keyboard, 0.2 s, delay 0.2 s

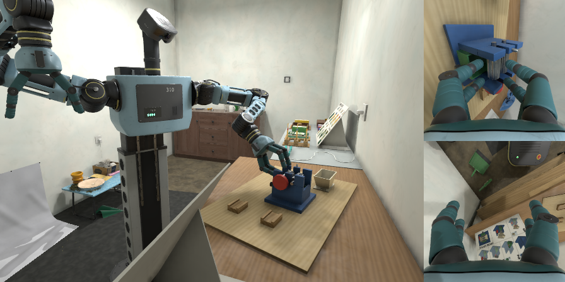R -381 60 556, 0 100 0, 79 0 61, 112, tips 19 -66 131, 19 66 131, -19 66 131, -19 -66 131. L 244 299 811, 56 64 -52, 49 -77 -41, 35, tips 18 26 131, 19 -26 131, -19 -26 131, -19 25 131. Base. Camera 416, 0 24 97, 100 0 0

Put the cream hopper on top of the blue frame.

L> a3 r3 w2
